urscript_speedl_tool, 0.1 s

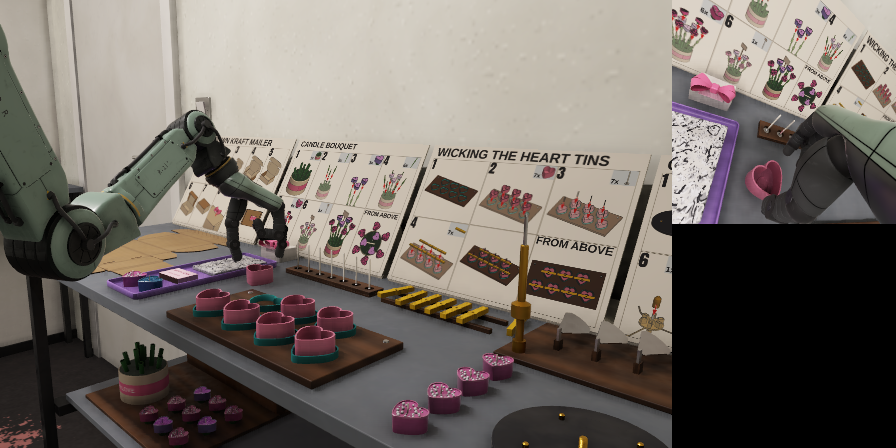R -153 265 1112, 0 100 -1, 94 1 35, 43, tips 19 14 149, 19 98 150, 8 53 90, -13 49 79. Base. Camera 329, 0 19 98, 100 0 0

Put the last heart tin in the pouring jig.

speedl(in_tool([0.001, 0.005, 0.024, 0.00, 0.00, 0.00]), a=5)
rq_move(160)
set_thumb([0.000, 0.000, 0.000])
set_index([0.000, 0.000, 0.000])
set_middle([0.000, 0.000, 0.000])
set_ring([0.000, 0.000, 0.000])
set_base([0.000, 0.000, 0.00])
